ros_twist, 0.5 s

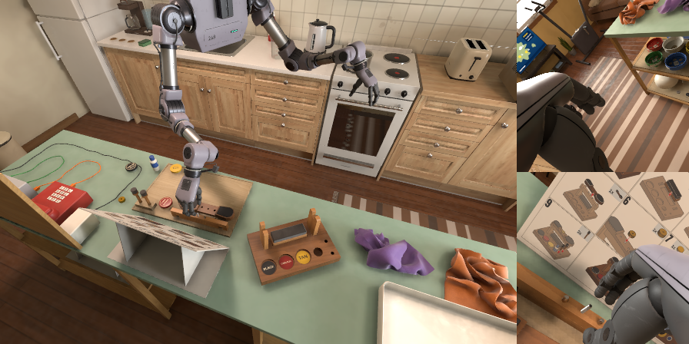R 470 -494 91, 0 0 -100, 50 -87 0, 38, tips 15 20 124, 23 73 126, 5 74 126, -11 40 66, -27 38 59. L 592 425 256, 0 0 -100, -100 0 0, 96, tips 15 12 123, 26 -105 124, 5 -106 125, -16 -106 122, -40 -102 103. Base. Camera 1070 -695 892, -52 46 -72, 68 74 -1

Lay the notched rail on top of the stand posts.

right_twist: {linear: {x: 0.020, y: -0.006, z: -0.087}, angular: {x: 0.00, y: 0.00, z: 0.00}}
right_gripper: {position: 0.038}
right_thumb: {thumb_x: 0.000, thumb_y: 0.000, thumb_z: 0.000}
right_index: {index_x: 0.000, index_y: 0.000, index_z: 0.000}
right_middle: {middle_x: 0.000, middle_y: 0.000, middle_z: 0.000}
right_ring: {ring_x: 0.000, ring_y: 0.000, ring_z: 0.000}
right_little: {little_x: 0.000, little_y: 0.000, little_z: 0.000}
left_twist: {linear: {x: 0.000, y: 0.000, z: 0.000}, angular: {x: 0.00, y: 0.00, z: 0.00}}
left_gripper: {position: 0.096}
left_thumb: {thumb_x: 0.000, thumb_y: 0.000, thumb_z: 0.000}
left_index: {index_x: 0.000, index_y: 0.000, index_z: 0.000}
left_middle: {middle_x: 0.000, middle_y: 0.000, middle_z: 0.000}
left_ring: {ring_x: 0.000, ring_y: 0.000, ring_z: 0.000}
left_little: {little_x: 0.000, little_y: 0.000, little_z: 0.000}
cmd_vel: {linear: {x: 0.000, y: 0.000}, angular: {z: 0.000}}
